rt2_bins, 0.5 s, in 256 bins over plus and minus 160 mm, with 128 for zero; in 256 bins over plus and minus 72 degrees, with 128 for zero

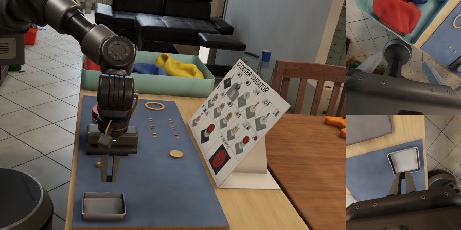R 162 -855 101, 1 0 -100, -93 37 -1, 12. L 386 -28 324, 0 0 -100, 0 -100 0, 110. Base. Camera -190 -1580 623, 52 75 -40, 85 -52 13

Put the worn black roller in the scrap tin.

0 120 122 94 128 128 128 232 128 128 128 128 128 128 0 128 128 128
